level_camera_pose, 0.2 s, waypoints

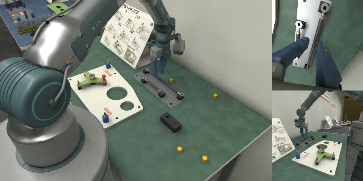R 123 624 914, -1 100 0, 81 1 58, 27. Base. Camera 684, 0 64 77, 100 1 0
R531656479499600500581501558027 B500500500

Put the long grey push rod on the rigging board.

R531656479500600500581500558027
